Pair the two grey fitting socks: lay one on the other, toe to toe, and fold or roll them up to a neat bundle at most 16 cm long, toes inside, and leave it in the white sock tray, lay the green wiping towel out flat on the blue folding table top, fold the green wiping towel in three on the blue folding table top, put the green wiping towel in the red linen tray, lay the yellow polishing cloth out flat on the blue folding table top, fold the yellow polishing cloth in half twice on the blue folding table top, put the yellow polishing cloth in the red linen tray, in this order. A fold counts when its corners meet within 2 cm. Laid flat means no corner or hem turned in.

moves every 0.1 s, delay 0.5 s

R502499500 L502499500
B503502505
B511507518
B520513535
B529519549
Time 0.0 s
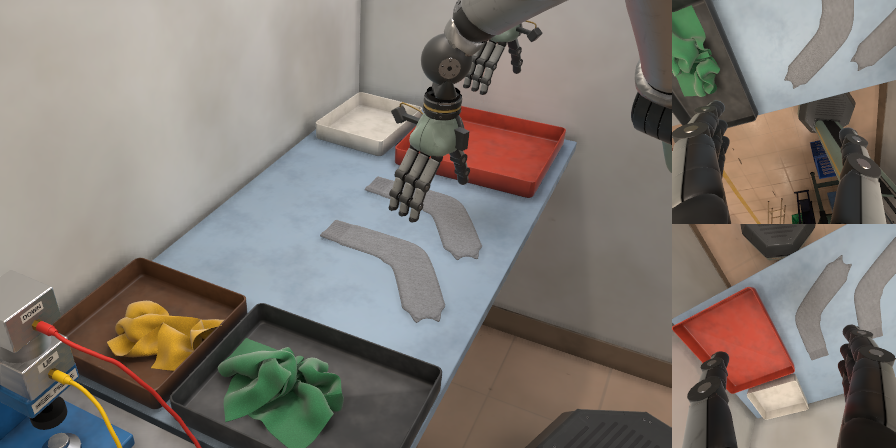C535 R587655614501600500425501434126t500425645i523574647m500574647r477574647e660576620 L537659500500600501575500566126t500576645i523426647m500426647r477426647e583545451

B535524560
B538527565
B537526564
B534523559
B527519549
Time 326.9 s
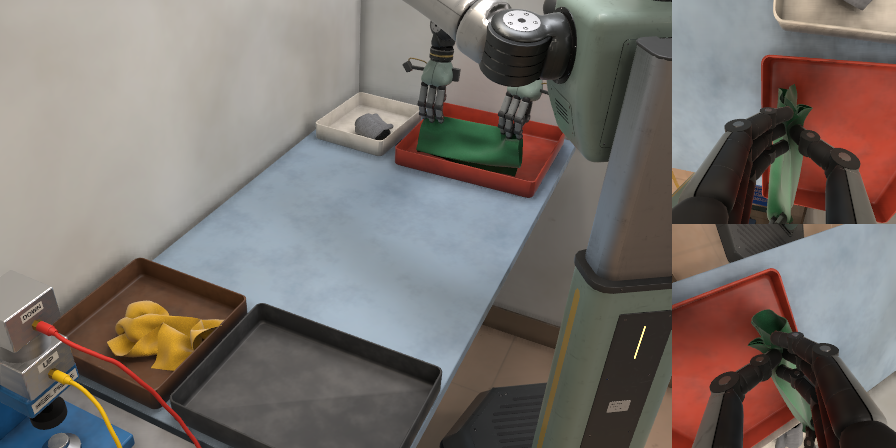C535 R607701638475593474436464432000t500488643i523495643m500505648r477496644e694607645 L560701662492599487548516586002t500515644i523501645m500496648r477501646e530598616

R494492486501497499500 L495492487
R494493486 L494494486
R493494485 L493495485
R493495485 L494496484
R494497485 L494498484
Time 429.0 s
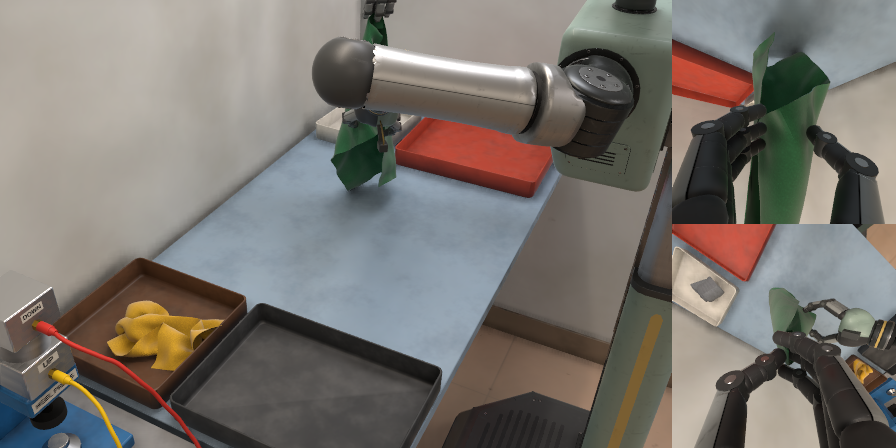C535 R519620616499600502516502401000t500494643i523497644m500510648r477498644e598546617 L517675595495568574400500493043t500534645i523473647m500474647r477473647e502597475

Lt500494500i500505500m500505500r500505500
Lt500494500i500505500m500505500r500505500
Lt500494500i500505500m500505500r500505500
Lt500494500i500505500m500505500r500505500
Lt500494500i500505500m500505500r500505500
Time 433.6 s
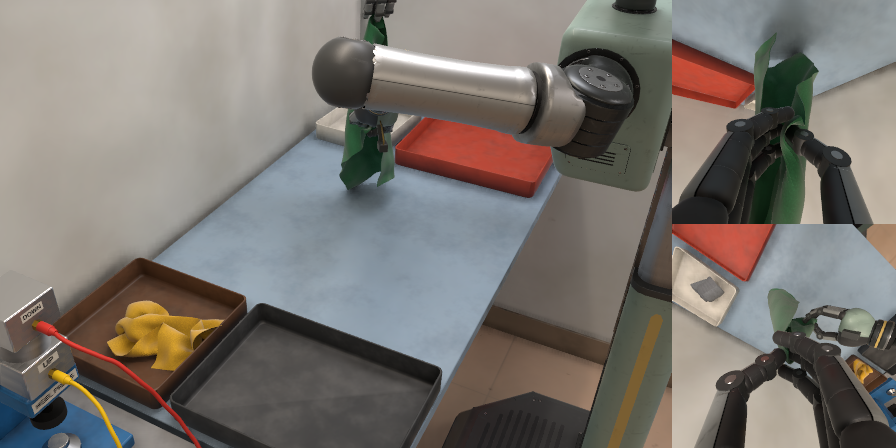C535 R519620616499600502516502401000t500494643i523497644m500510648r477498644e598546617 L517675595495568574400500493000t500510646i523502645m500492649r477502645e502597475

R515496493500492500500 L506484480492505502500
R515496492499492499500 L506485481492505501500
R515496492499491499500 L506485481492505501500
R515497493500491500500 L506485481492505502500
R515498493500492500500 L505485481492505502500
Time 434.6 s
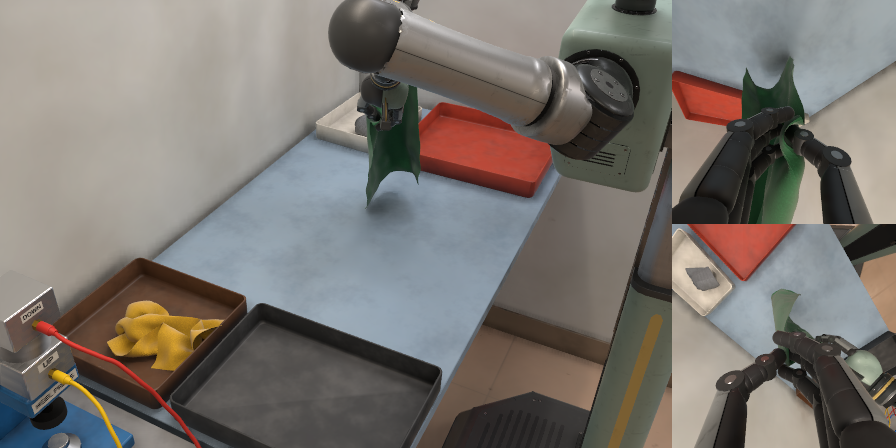C535 R532616609500600501544501410000t500494643i523497644m500510648r477498644e609542620 L521661575501584554401494511000t500509646i523502645m500492649r477502644e508578466

R516500492500491500500 L507485481492506502500
R517501491500491500500 L507485481491506502500
R516503491500491499500 L507486481491505501500
R516504491500491499500 L507486482491505501500
R516504491500490500500 L507486483490506502500
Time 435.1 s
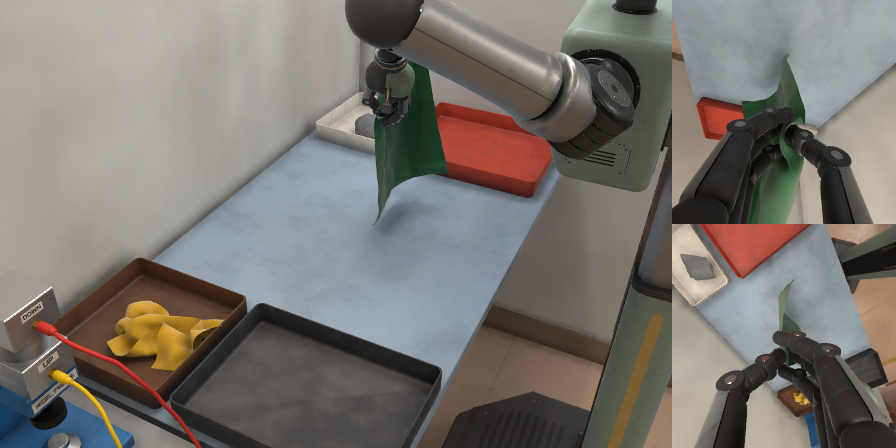C535 R539617605499600500557501418000t500494643i523497644m500510648r477498644e616540623 L524654565503591541402494520000t500509646i523502645m500492649r477502644e514569463

R517504491500490500500e507504511 L507485484490506502500
R518504492499490500500e504507514 L508484484491506502500
R518504492499490500500 L509485484491506502500
R518504491500490500500 L510486485490506502500
R517504490500490500500 L510486485490506502500
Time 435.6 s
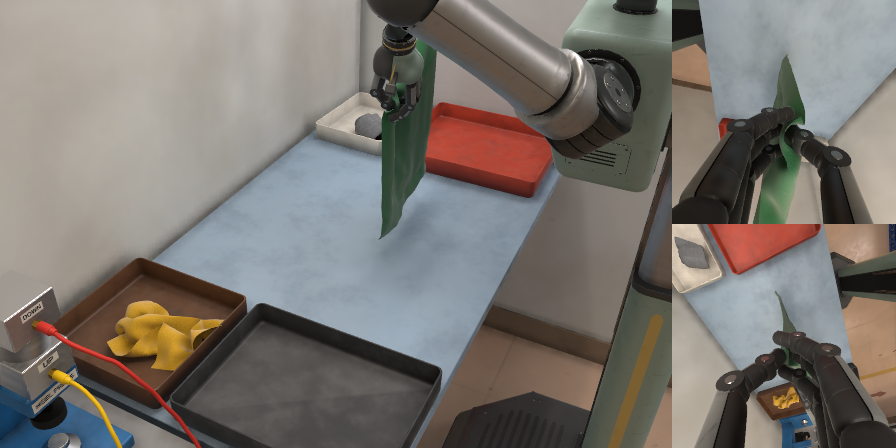C535 R547619600500600501571501430000t500494643i523497644m500510648r477498644e621540625 L527647554503597525405495532000t500509646i523502645m500492649r477502644e519561463

R517504491500490499500 L509487485491506502500
R514503493500492499500 L508490489492505501500e513486508
R510502495500495500500 L507492492494503501500
R506501497
R502500499500499500500
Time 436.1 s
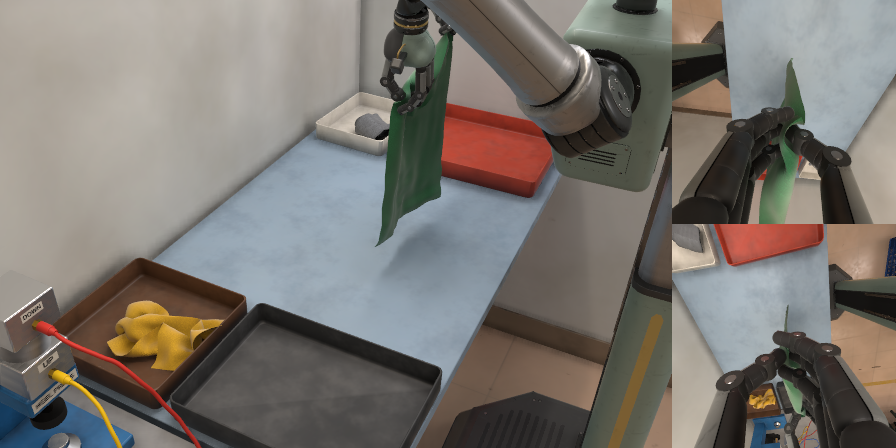C535 R556621595499600500583501444000t500494643i523497644m500510649r477498644e626542630 L531639545501600508410498543000t500509646i523502645m500492649r477502644e526553465

L501500499
hold
hold
hold
hold
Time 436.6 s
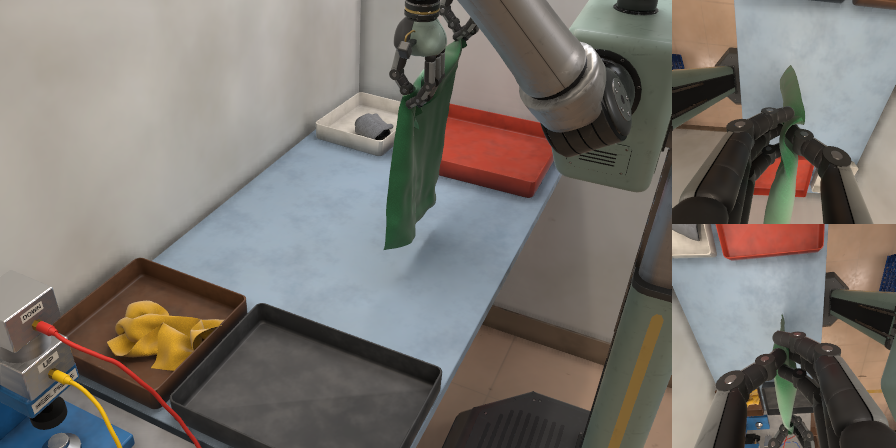C535 R560622593500600500588501452000t500494643i523497644m500510649r477498644e628542631 L533635542500600500412500548000t500509646i523502645m500492649r477502644e531548467

hold
hold
hold
hold
hold
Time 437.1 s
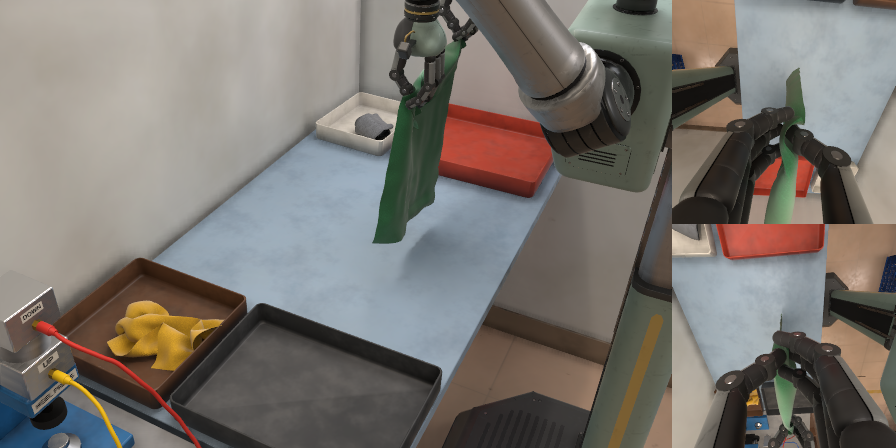C535 R560622593500600500588500452000t500494643i523497644m500510649r477498644e628542631 L533636542500600500412500548000t500509646i523502645m500492649r477502644e530548467

hold
hold
hold
hold
hold
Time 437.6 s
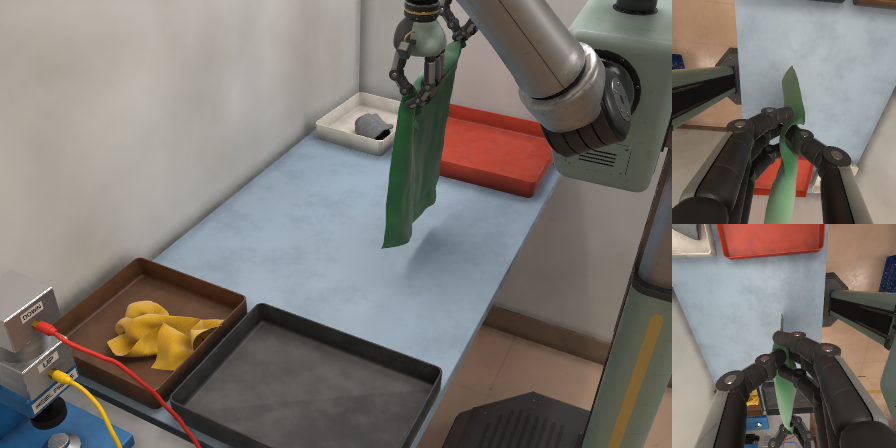C535 R560622593500600500588500452000t500494643i523497644m500510649r477498644e628542631 L533636542500600500412500548000t500509646i523502645m500492649r477502644e530548467

hold
hold
hold
hold
hold
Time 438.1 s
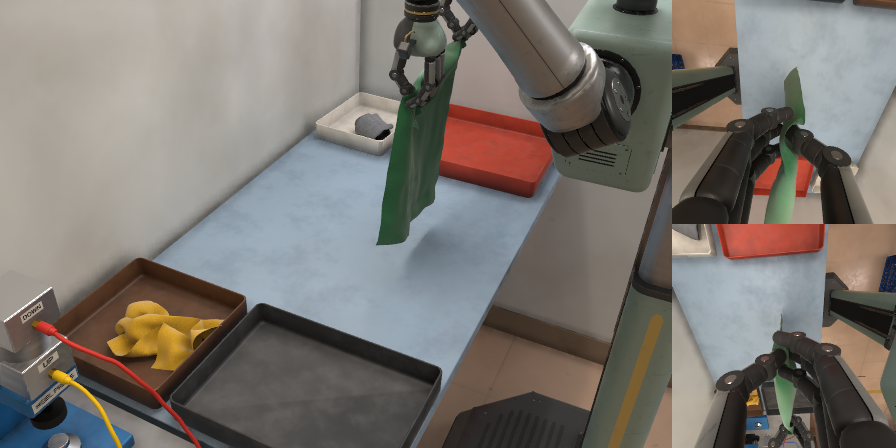C535 R560622593500600500588500452000t500494643i523497644m500510649r477498644e628542631 L533636542500600500412500548000t500509646i523502645m500492649r477502644e530548467

hold
hold
hold
hold
hold
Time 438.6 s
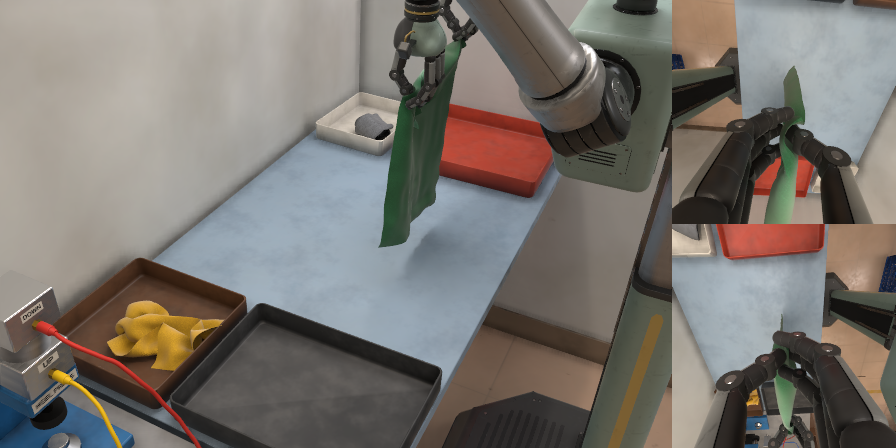C535 R560622593500600500588500452000t500494643i523497644m500510649r477498644e628542631 L533636542500600500412500548000t500509646i523502645m500492649r477502644e530548467

hold
hold
hold
hold
hold
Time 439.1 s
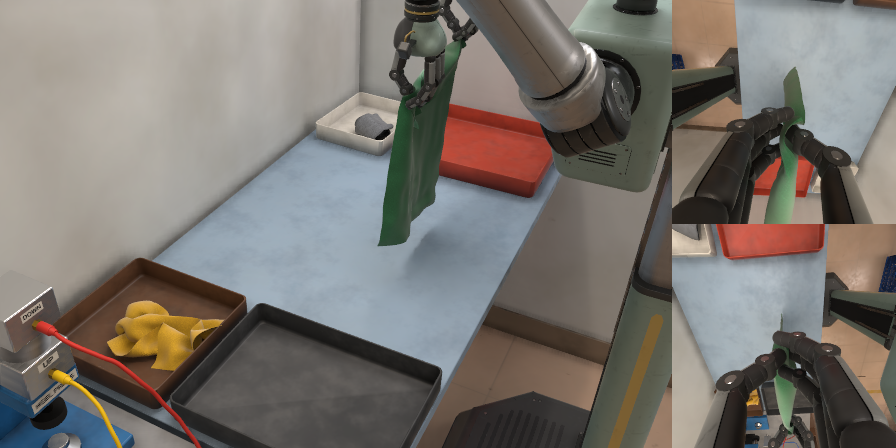C535 R560622593500600500588500452000t500494643i523497644m500510649r477498644e628542631 L533636542500600500412500548000t500509646i523502645m500492649r477502644e530548467

hold
hold
hold
R498500501500500501500 L497500502
R493500503501500502500 L492501504501499502500
R486501507502500503500 L487502507501497503500
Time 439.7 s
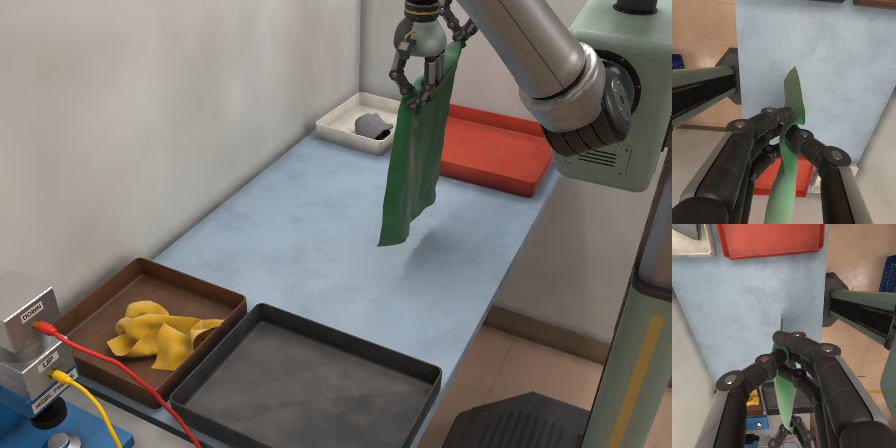C535 R560622593500600500588500452000t500494643i523497644m500510649r477498644e628542631 L533636542500600500412500548000t500509646i523502645m500492649r477502644e530548467

R482502509502500504500 L483502510502496503500
R481502510502500504500 L481502511502496503500
R481501510502500504500 L481502510502495504500
R482501509502500504500 L482502510502496504500
R482500509502500504500 L483502509502496504500
R482500510502500503500 L482502509502496503500e498501508
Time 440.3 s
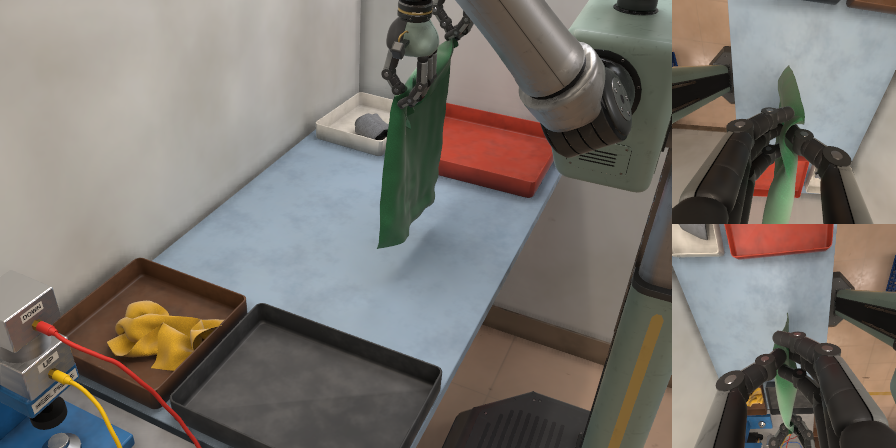C535 R554623596496600502588505452000t500494643i523497644m500510649r477498644e625543631 L527636545496600501410496544000t500509646i523502645m500492649r477502644e529549470

R482500510502500503500 L481503510503497503500
R481501510502500504500e491500496 L482503511503497503500
R481501511502500504500 L482503512502497504500
R482500510502500504500e488505502 L482502512502497504500
R482501511502500504500 L482503512503497503500
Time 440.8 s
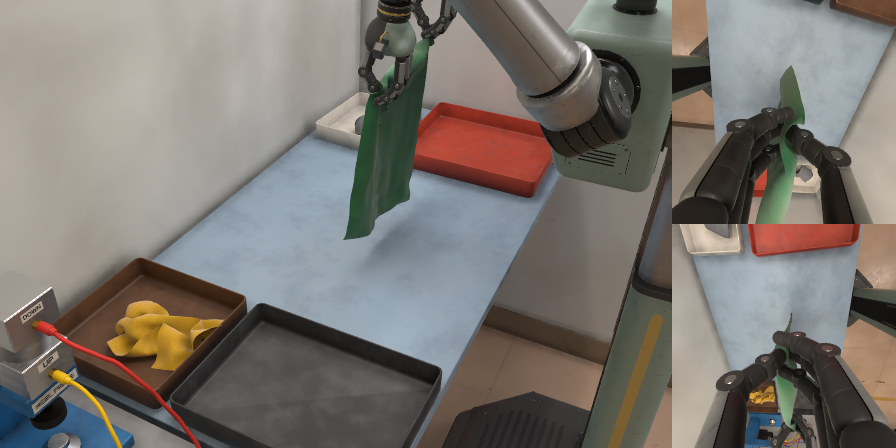C535 R543624602490599506587512452000t500494643i523497644m500510649r477498644e620543630 L517638551490599504408490537000t500509646i523502645m500492649r477502644e528550475

R481502510501500503500e485508503 L482503511503497503500
R481501508502500503500 L481504510502497503500
R481501508502500504500 L481504511502497503500
R481501509502500504500 L482503511502497503500
R481501510502500503500 L482503510503497504500
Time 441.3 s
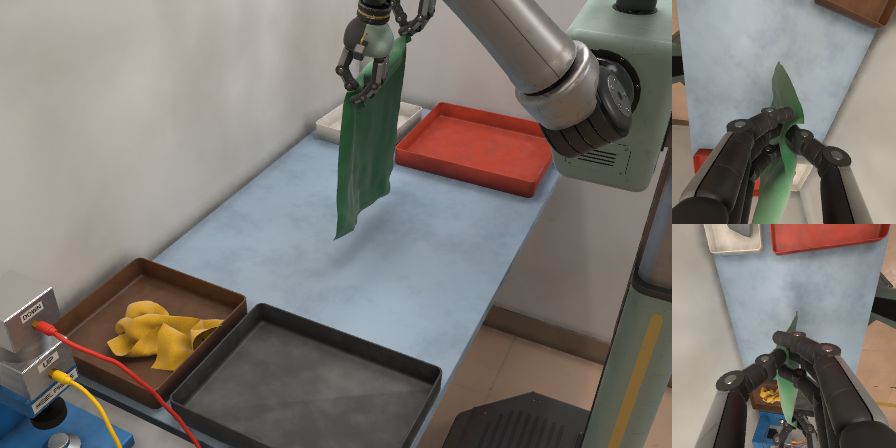C535 R532625608483598509586519453000t500494643i523497644m500510649r477498644e615545630 L506640558485598508406483531000t500509646i523502645m500492649r477502644e526552480

R481501510502500503500 L482503510503498504500
R481501510502500504500 L482504510502498503500e497505512
R481502510502500504500 L482505511502497503500
R482502511502500503500 L482505511503497503500
R483502511501500503500 L482505511503498503500
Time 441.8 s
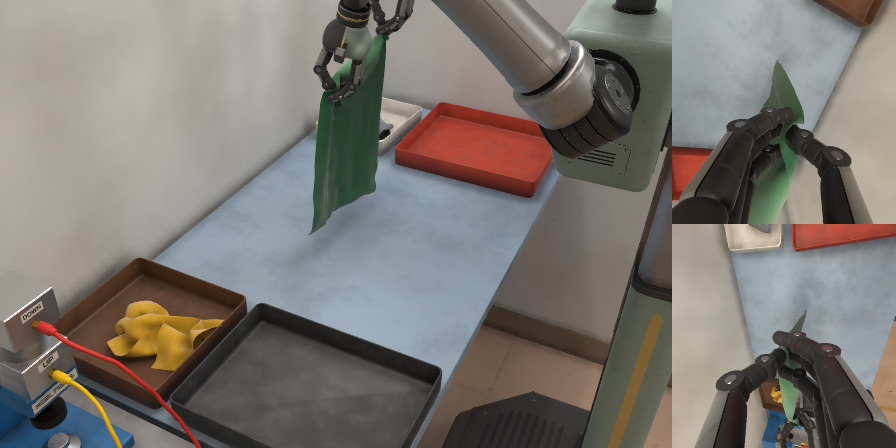C535 R521626614478597512585525454000t500494643i523497644m500510649r477498644e608547629 L495643564479597511406477525000t500509645i523502645m500492649r477502644e523555485

R482502510501500504500 L481504510503498503500
R481502509502500504500 L481504510503498503500
R482503509502500503500 L482505510502498503500
R482503510502500503500 L482504510502497503500e498506514
R482503510502500503500e485512502 L482504510503497503500
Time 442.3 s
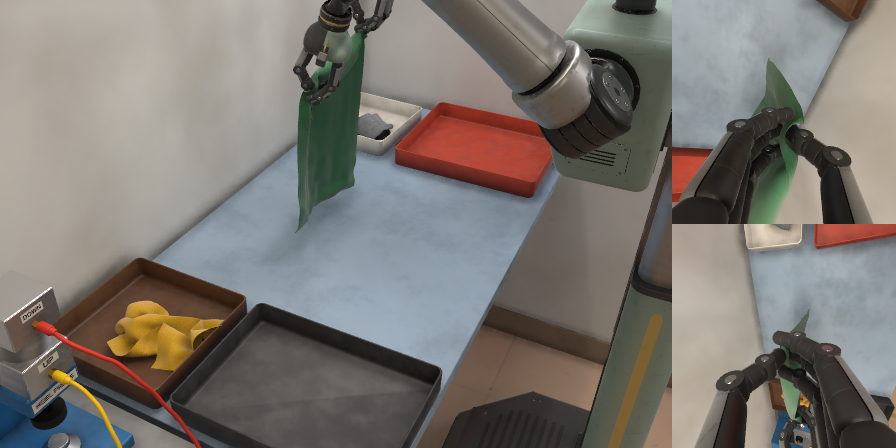C535 R510627620473595515584531455000t500494643i523497644m500510649r477498644e603550628 L484646571474595514406471520000t500509645i523502645m500492649r477502644e521558491

R482502510502500504500 L482504511503498503500
R482504510502500504500 L482506510502499504500
R483505510502500504500 L483506509502500504500
R487504507501500503500 L486504507502500503500
R491502505501500502500 L490502505501500502500
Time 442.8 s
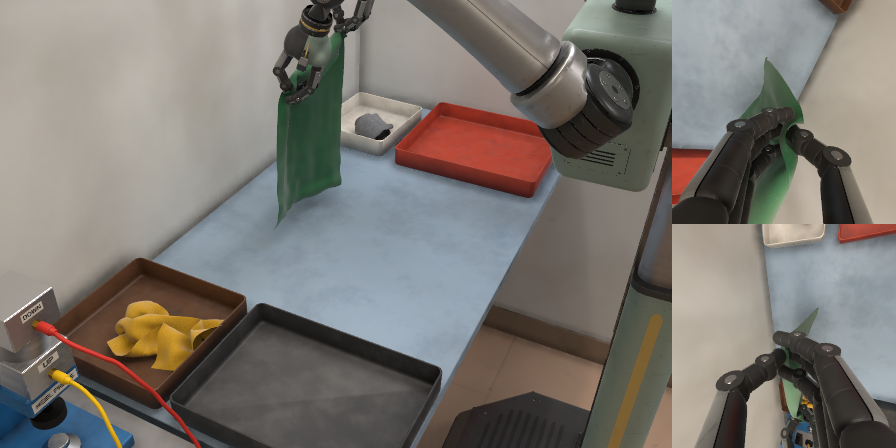C535 R499629626468593518582537456000t500494643i523497644m500510649r477498644e596553628 L474649577468593517407466514000t500509645i523502645m500492649r477502644e519561496

R496500502 L496500502
R500498500501500501500 L500499500
hold
R501499499
hold
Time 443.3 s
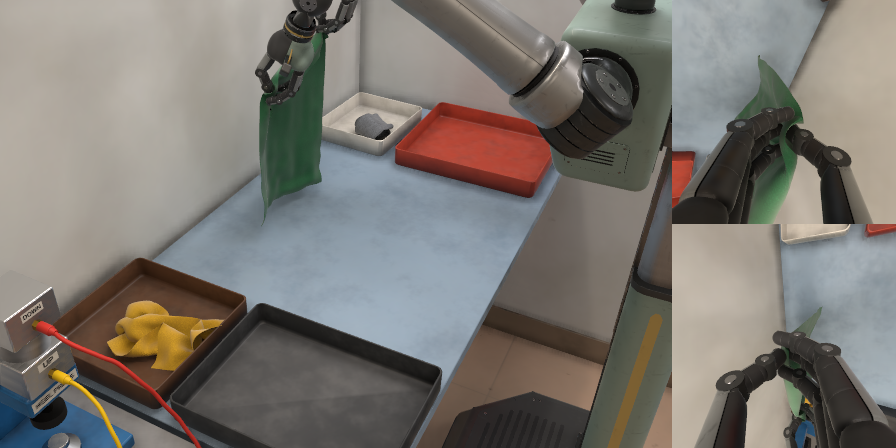C535 R490632631463591520580542457000t500494643i523497644m500510649r477498644e592557628 L464652582463591519409461512000t500509645i523502645m500492649r477502644e518566501

hold
hold
hold
hold
hold
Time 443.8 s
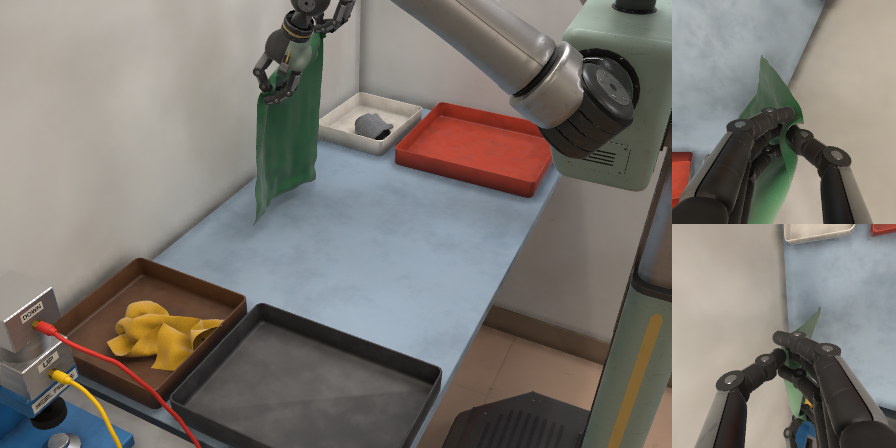C535 R490632632462590521579543457000t500494643i523497644m500510649r477498644e592557628 L464651582463591519409461512000t500509645i523502645m500492649r477502644e518566501

hold
R501499498
hold
hold
hold
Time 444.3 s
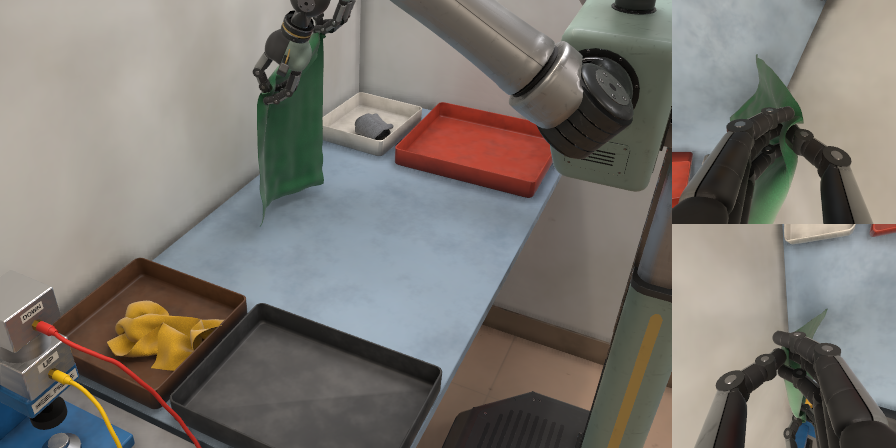C535 R490632632462590521579543457000t500494643i523497644m500510649r477498644e592557628 L464652582463591519409461512000t500509645i523502645m500492649r477502644e518566501

hold
hold
hold
hold
hold
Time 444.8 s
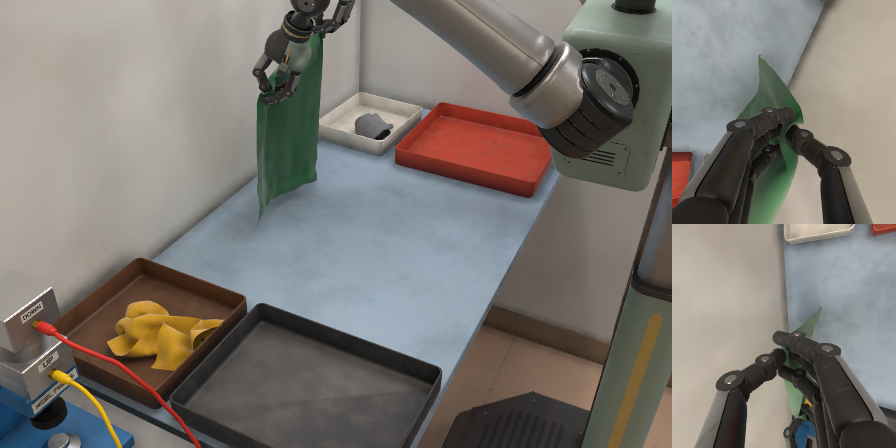C535 R490632631462590521579543457000t500494643i523497644m500510649r477498644e591557628 L464652582463591519409461512000t500509645i523502645m500492649r477502644e518566501

hold
hold
hold
hold
hold
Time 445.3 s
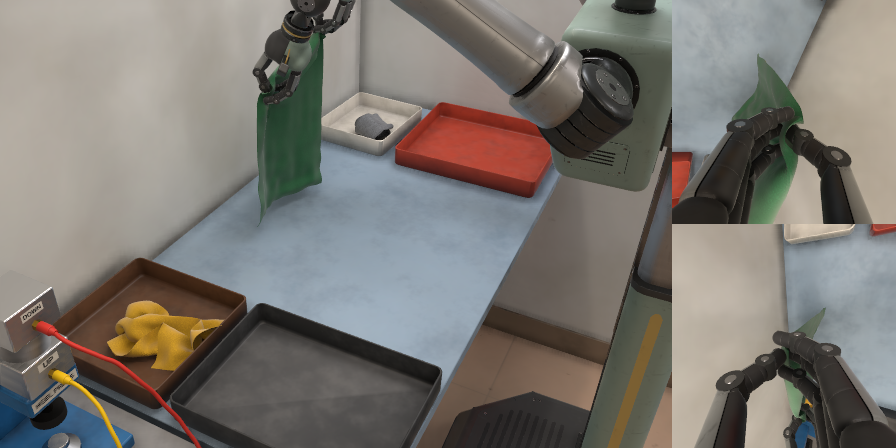C535 R490632631462590521579543457000t500494643i523497644m500510649r477498644e591557628 L464652582463591519409461512000t500509645i523502645m500492649r477502644e518566501

hold
hold
R503503499 L502503498
R504508499499500499500 L504508496
R507512498498501498500 L506513494500500499500
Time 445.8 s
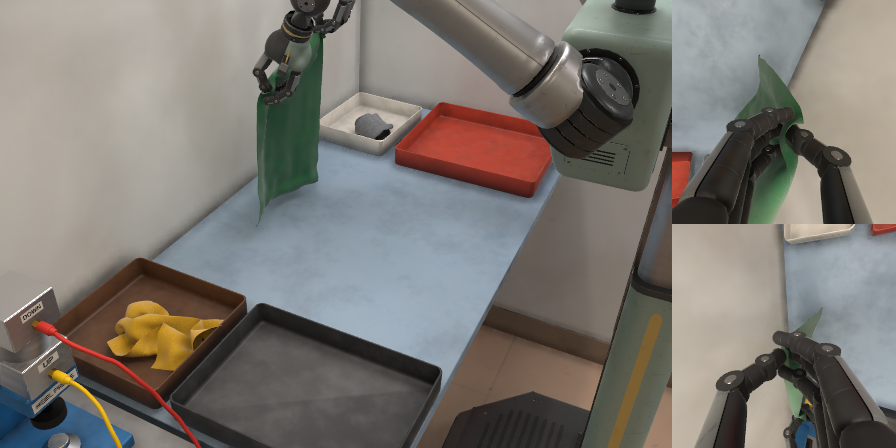C535 R490632631462590521579543457000t500494643i523497644m500510649r477498644e591557628 L464652582463591519409461512000t500509645i523502645m500492649r477502644e518566501

R510515495499501498500 L509516493499500498500
R512517493499500497500 L512517492499500497500
R514516492498500497500 L515515492499500497500
R515515492498500496500 L516514492498500497500
R514514492498500496500 L516514492497500496500
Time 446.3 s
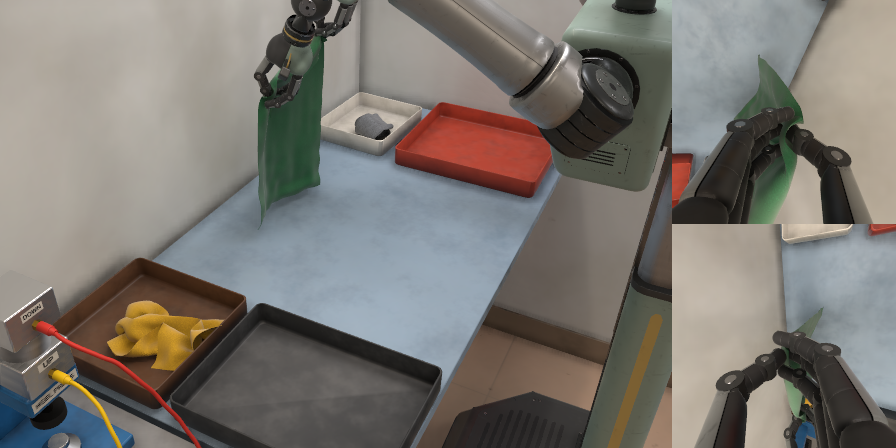C535 R491635631464591520580541456000t500494643i523497644m500510649r477498644e591559629 L465655581464591519409461512000t500509645i523502645m500492649r477502644e517567500

R514514492498500496500 L516515492497500495500
R515515492497500495500 L514515492498500495500
R515514491497500495500e497504500 L514514492497501495500
R515514491497500495500 L515513492497502495500
R515513492497500494500 L516514491497502495500
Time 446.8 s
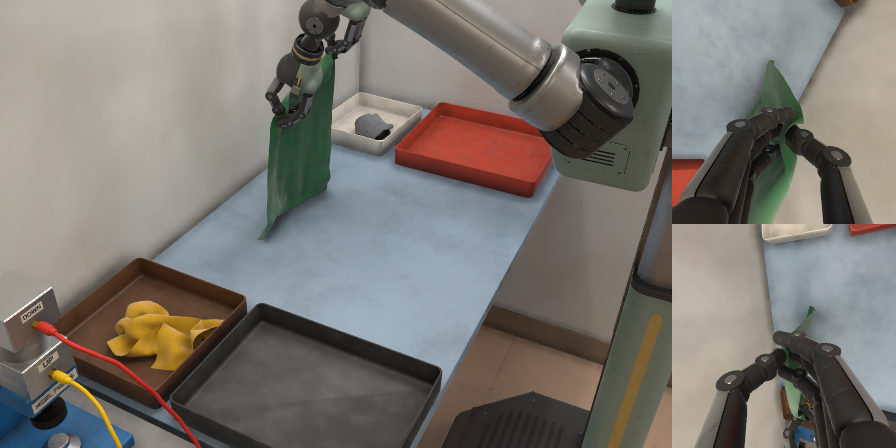C535 R499645627470594516582534454000t500494643i523497644m500510649r477498644e592561632 L473665577470594515406468513000t500509645i523502645m500492649r477502644e515570499

R515514493497500494500 L515514492497501495500
R515515492497500495500 L514515492497501495500
R514515493497500495500 L513515492497502495500
R514516493497500494500 L514515492497502495500
R515516492497500494500 L515515492497502495500
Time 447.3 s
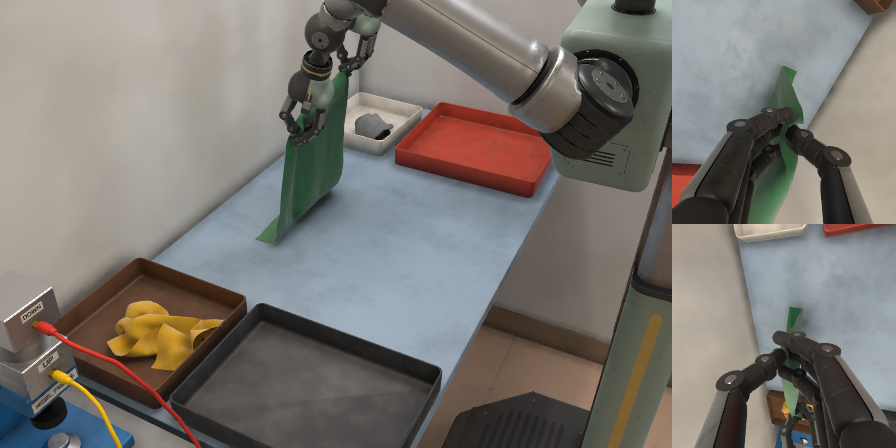C535 R505652623478597512585525453000t500494643i523497644m500510649r477498644e592563634 L480672573479597511404477517000t500509645i523502645m500492649r477502644e513573498

R515515492497500494500 L515515492496502494500
R515514492497500494500 L514515492496502493500
R515515492497500494500 L513515493497501493500
R515515492496500493500 L514516493497501494500
R515515492496500493500 L514516493496502494500
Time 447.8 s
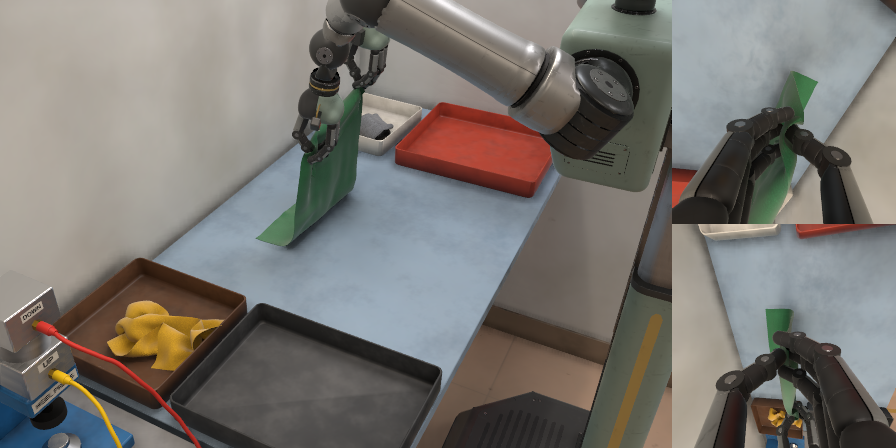C535 R513661619489599506587513452000t500494643i523497644m500510649r477498644e590566636 L488681569488599506403487521000t500509645i523502645m500492649r477502644e511577498

R514515492497500494500e493507499 L514515493496502493500
R515515492497500494500 L513514493497502493500
R515515492496500493500 L513514493497502494500
R515516492496499493500 L514515493496502494500e495519506
R514516493497499493500 L514515493496502493500
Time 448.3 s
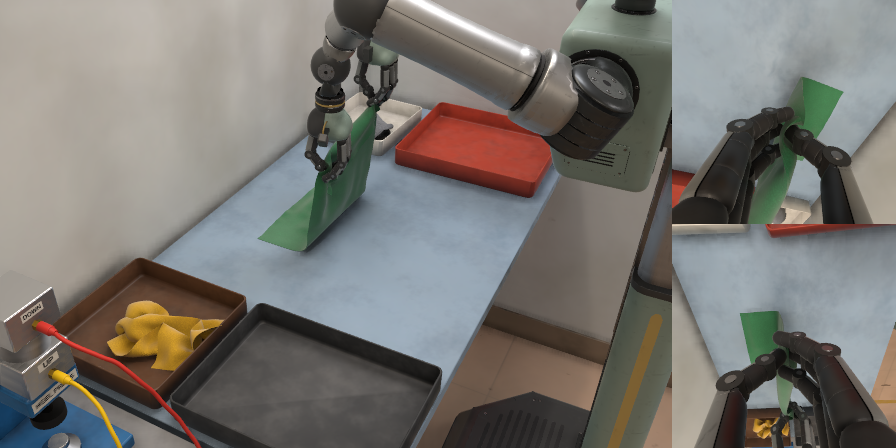C535 R521670614501600499587499451000t500494643i523497644m500510649r477498644e588571637 L495690565500600499403501524000t500509645i523502645m500492649r477502644e509582501

R514515493497500493500 L513516492497502493500
R514515492496500493500 L513516492497502493500
R514515492496500494500 L513516492497502493500
R515516491496500493500 L513516492497502493500
R515516491496500493500 L514516492497502492500
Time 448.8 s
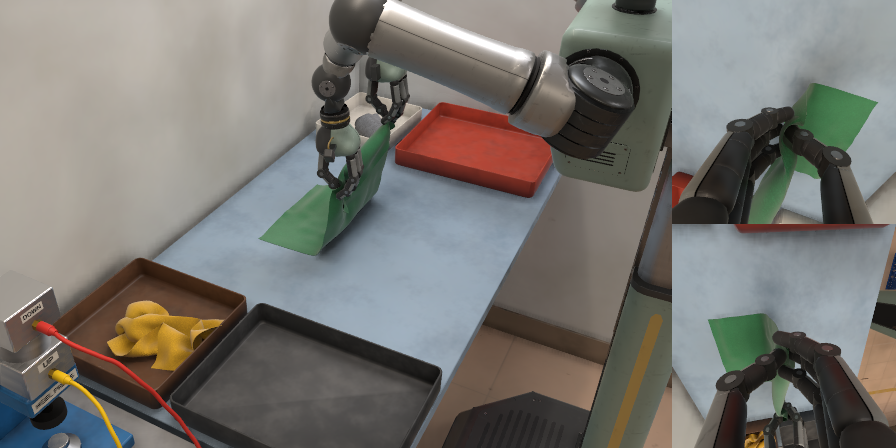C535 R529679610513599493587485453000t500494643i523497644m500510649r477498644e585575638 L502698561513599492405515527000t500509645i523502645m500492649r477502644e507589503

R515516492497500493500 L514515492497502492500
R515515492496500493500 L514515492497503493500
R514514492496500494500 L513515492497502494500e499522506
R512511494497500495500 L511512493498501494500
R509507496498500496500 L509508495498501495500
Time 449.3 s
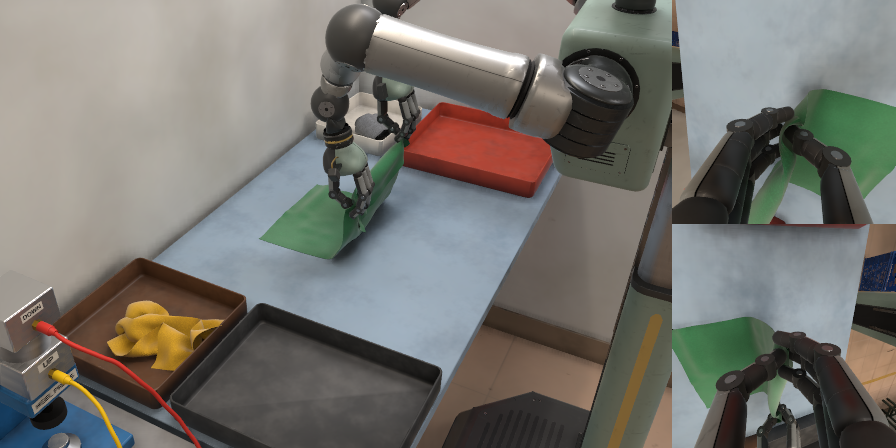C535 R536688606526596486584471454000t500494643i523497644m500510649r477498644e581582638 L509707557526595485409529530000t500509645i523502645m500492649r477502644e506597506

R505503497 L504503497499501498500
R503501499500500499500
R501499499
hold
hold
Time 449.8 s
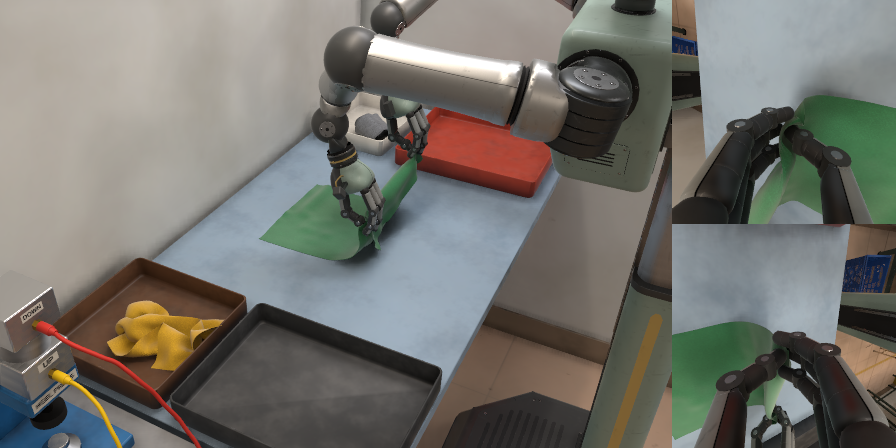C535 R543695602536591480580459456000t500494643i523497644m500510649r477498644e579588639 L515714553536591480414541531000t500509645i523502645m500492649r477502644e506605508

hold
hold
hold
hold
hold
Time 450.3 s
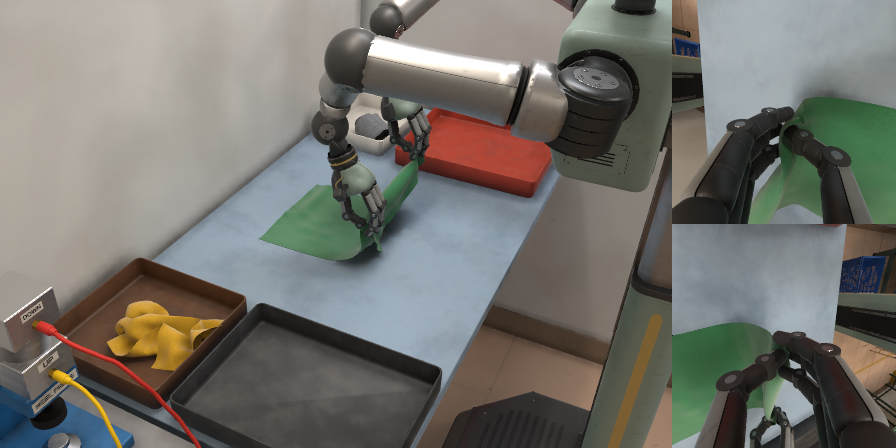C535 R543695602537591480580458457000t500494643i523497644m500510649r477498644e578589638 L515715553537591479415542531000t500509645i523502645m500492649r477502644e506605508

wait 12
R503500499 L502500499
R505501498 L504500498499501498500
R506502498500500499500 L505500498499501497500
R506503498 L505500498499501497500
R505503497499500499500 L504501498499501497500
R505502497499500499500 L504501498499501497500
R505502497 L504501498499501497500
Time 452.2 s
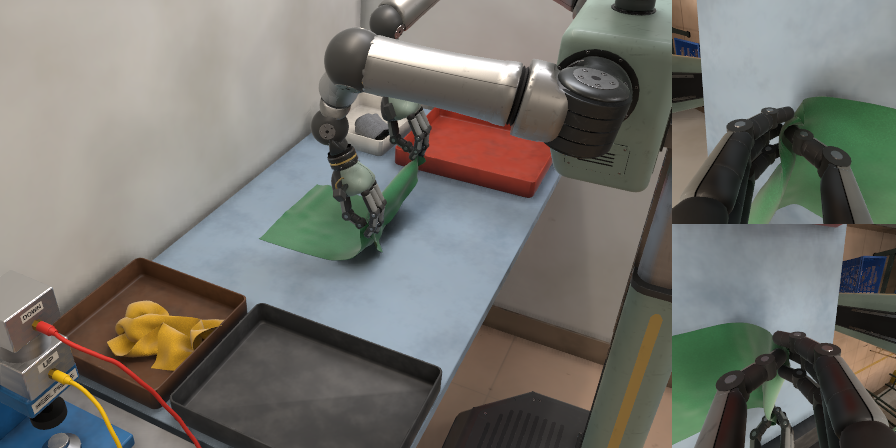C535 R543695602537591480580458456000t500494643i523497644m500510649r477498644e579589639 L515715553537591479415542531000t500509645i523502645m500492649r477502644e506606509

R506503497500500499500 L505501497499501497500
R505503497 L505501497499500497500
R505502498499500499500 L505501498499500497500
R505502497 L505501498499501497500
R505503497500500499500 L504501498499501497500
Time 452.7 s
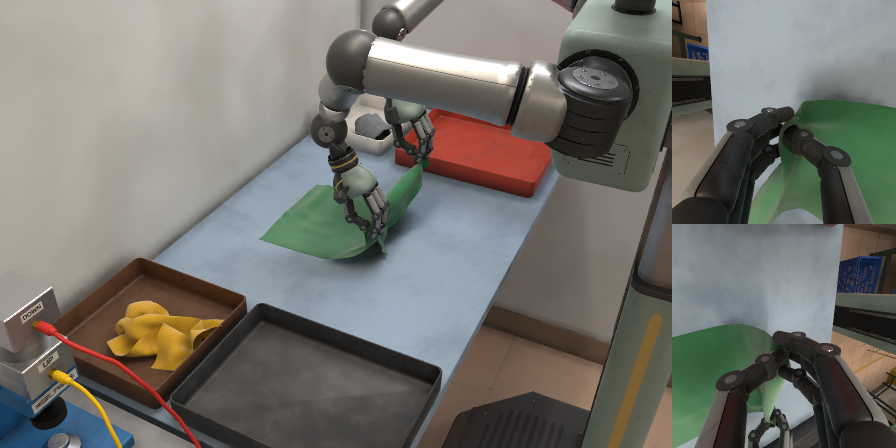C535 R546697601538590479579456457000t500494643i523497644m500510649r477498644e579590639 L517715552542588476418548532000t500509645i523502645m500492649r477502644e506607511

R505503497500500499500e496501497 L504501498499501497500
R505502497 L504501498
R505502497499500499500 L504501498500501498500
R505503497 L504501498499501497500
R504503497500500499500 L504501498
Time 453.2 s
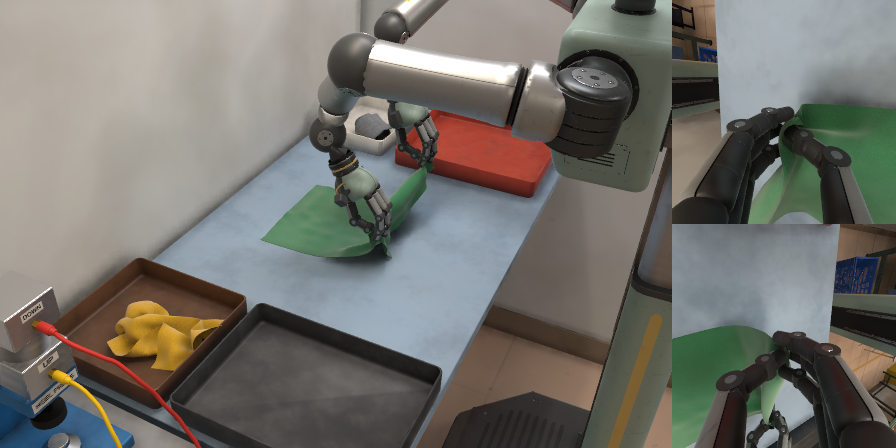C535 R548699599540589478578455457000t500494643i523497644m500510649r477498644e579592640 L520716551547584474422554532000t500509645i523502645m500492649r477502644e507609513

R505503497500500499500 L504501497500501499500
R505502497 L504500497500501498500
R505502497499500499500 L504500497
R505503497 L504500498500500499500
R505503498 L504500498500500498500
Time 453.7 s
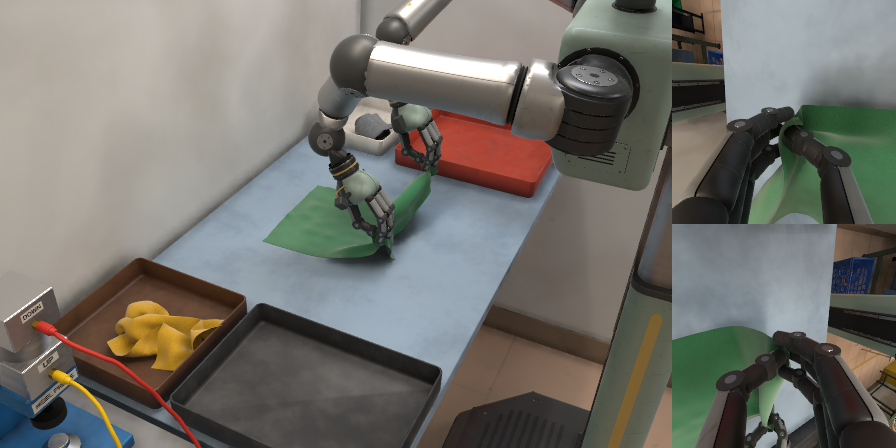C535 R550701598541588477577453458000t500494643i523497644m500510649r477498644e578593640 L521717551550582472425557532000t500509645i523502645m500492649r477502644e508610515

R505503497500500499500 L504500498500501498500
R505503497 L503501498
R505503498499500499500 L503501498499501499500
R504503498 L503500497499501498500
R504503498500500499500 L503500498500500498500
